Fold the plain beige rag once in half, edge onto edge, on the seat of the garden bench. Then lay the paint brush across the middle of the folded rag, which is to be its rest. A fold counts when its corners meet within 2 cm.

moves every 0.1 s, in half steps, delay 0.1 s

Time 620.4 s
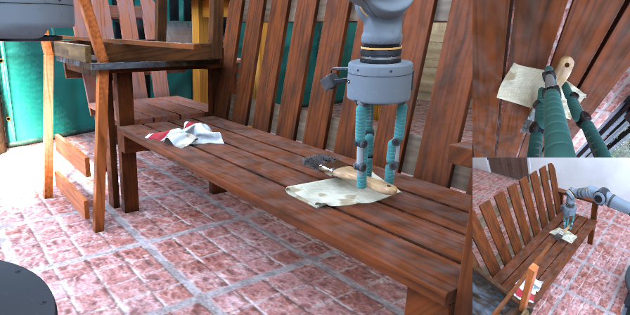C515 R561565447504600506508505400039e507475417

hold
R500512503
R500526503
R499530501
R500524500
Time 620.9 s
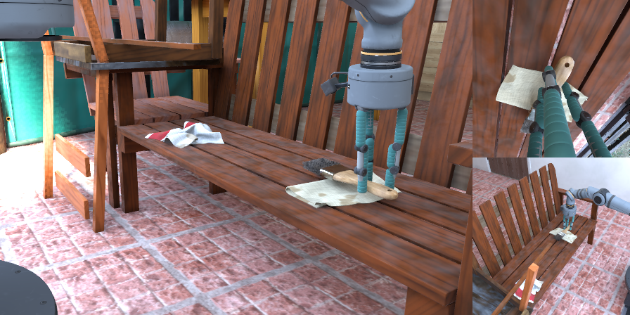C515 R561567447504600505508505400039e507477418

R501512501
R501504501500500500521
hold
hold
hold
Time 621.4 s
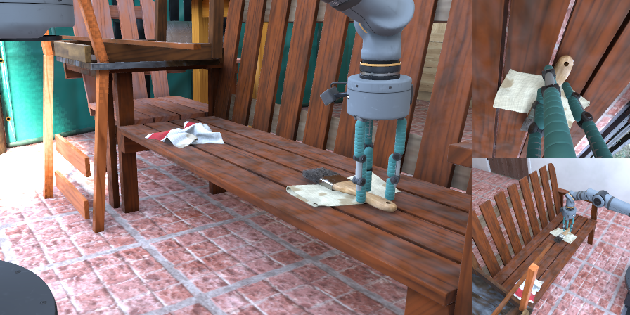C515 R561571447504600505508505400050e508480418

hold
hold
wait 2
R499480499
R497458497501500501509
R490436493
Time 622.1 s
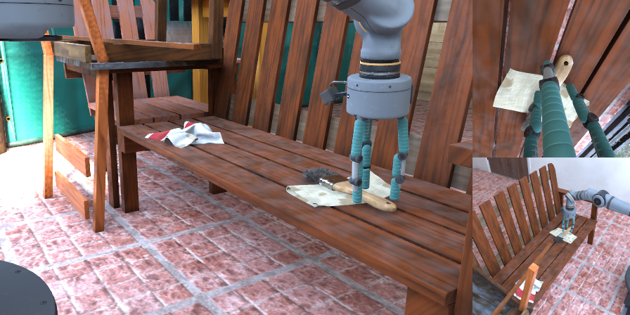C515 R561569447504600505508505400060e507478418

R481428491499500501519
R467422485
R457426481499498501517
R457434478
R463450481
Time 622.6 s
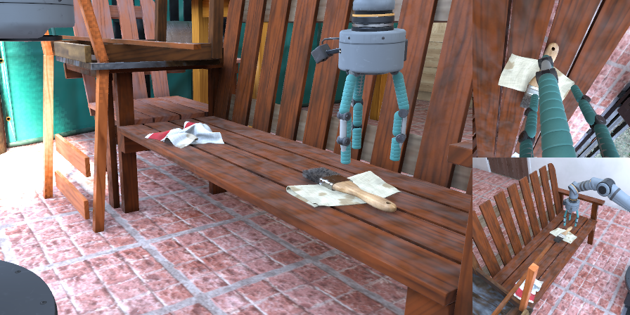C515 R555550444504600506509505401083e502456415

R476474488
hold
hold
hold
hold
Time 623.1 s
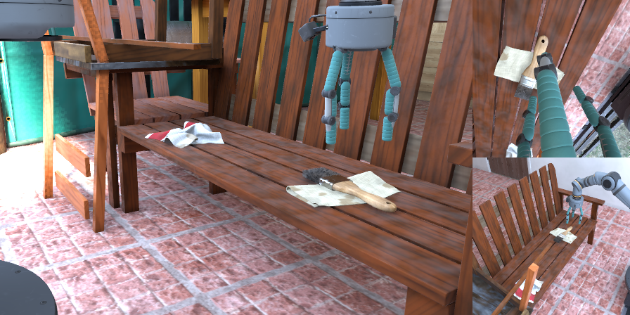C515 R550543442504600506509505401090e498447413

hold
hold
hold
hold
hold
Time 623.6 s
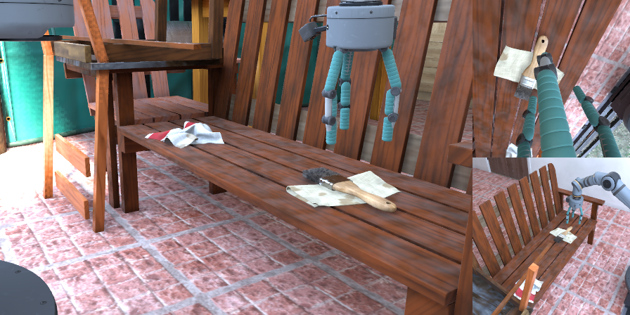C515 R550543441503600505509505401090e498447413

hold
hold
hold
hold
hold
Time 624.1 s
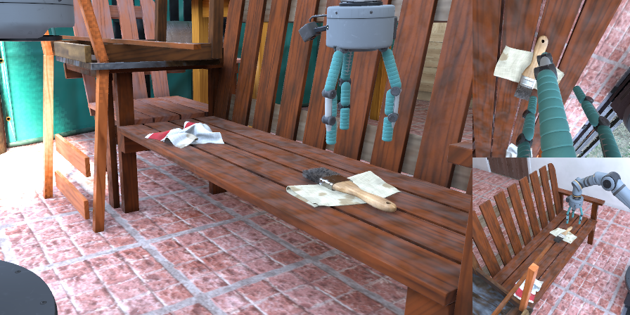C515 R550543441503600505509505401090e498447413

done
